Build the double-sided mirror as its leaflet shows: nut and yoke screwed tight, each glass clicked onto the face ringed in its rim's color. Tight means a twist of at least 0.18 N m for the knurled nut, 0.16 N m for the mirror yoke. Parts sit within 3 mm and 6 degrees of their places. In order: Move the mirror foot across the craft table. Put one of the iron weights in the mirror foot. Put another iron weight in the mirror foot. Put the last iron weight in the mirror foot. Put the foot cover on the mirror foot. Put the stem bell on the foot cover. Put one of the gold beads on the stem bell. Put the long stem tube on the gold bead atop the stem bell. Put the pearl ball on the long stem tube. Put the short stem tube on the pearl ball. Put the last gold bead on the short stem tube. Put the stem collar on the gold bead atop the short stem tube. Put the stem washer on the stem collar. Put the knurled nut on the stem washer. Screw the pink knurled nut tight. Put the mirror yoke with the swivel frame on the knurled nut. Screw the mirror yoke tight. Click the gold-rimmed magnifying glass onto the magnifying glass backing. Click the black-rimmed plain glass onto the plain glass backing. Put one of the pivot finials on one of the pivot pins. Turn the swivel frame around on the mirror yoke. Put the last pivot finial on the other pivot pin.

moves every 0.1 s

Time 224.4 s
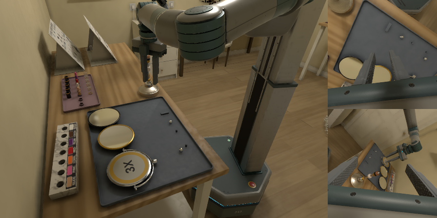C535 R499551563520533408443428461128e564515656 L487604442500600500592500460038e522531366

L506522448500436500500e534512465
L506521448500436500500e535511467
L507521448500436500500e536512469
L506521447500436500500e537510470
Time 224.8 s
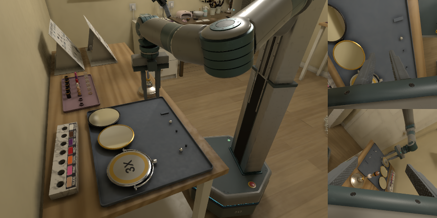C535 R499551563520533408443428461128e564515656 L489611424500600500594500535038e535535355

L507523446500436500503
L507524445500436500500
L508525443500436500496
L508526440500437500500
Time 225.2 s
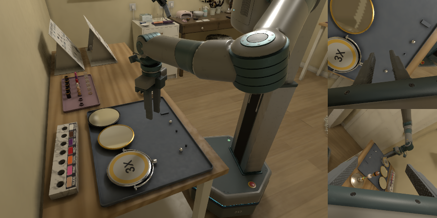C535 R499551563520533408443428461128e564516656 L491620406500600501544499590037e548538346

L508526437499440500500
L508527436499444500500
L508527440499451500500
L507528449500461501500e525502489
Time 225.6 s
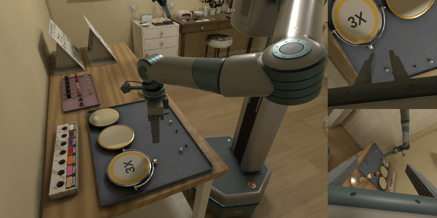C535 R499551562520534408443428461128e564516656 L494629385501600501481500598037e561540339

L506529461500473501500
L504529477
L502525489
L501515497
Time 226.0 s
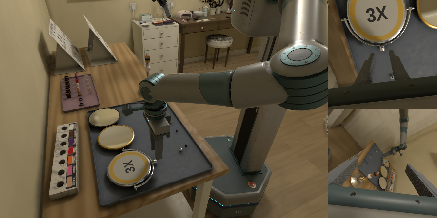C535 R499551562520534408443428461128e564515656 L495639377500600501464499593037e565542338

L501507499
hold
hold
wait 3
L500499501
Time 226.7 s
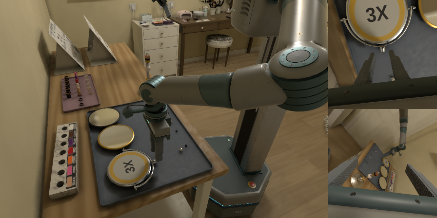C535 R499551562520534408443428461128e564515656 L495640377500600500464500593037e565543338

hold
hold
L501499500500499500500
hold
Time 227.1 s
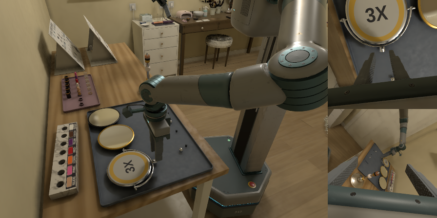C535 R499551562520534408443428461128e564515656 L495640377500600500464500593037e565543338

hold
hold
L500504500499500503500
L500509500497500505500
